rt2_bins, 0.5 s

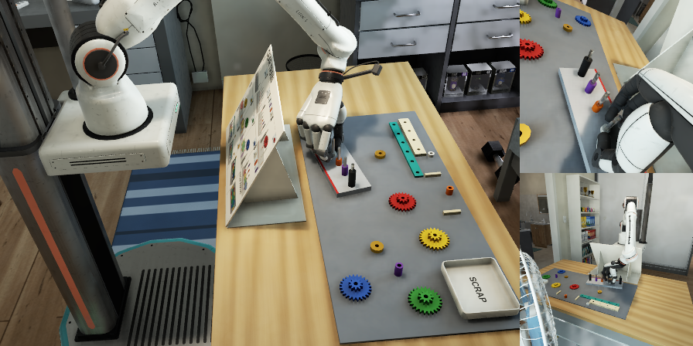R 594 29 21, 9 -11 -99, -52 -85 5, 10, tips 24 44 155, 25 88 157, 9 62 100, -14 57 89, -30 56 81. Base. Camera 427 -1044 842, -2 78 -63, 100 -3 -7

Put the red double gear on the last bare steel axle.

0 130 126 167 129 128 129 237 128 128 128 128 128 128 128 129 131 128 128 130 128 128 130 128 128 128
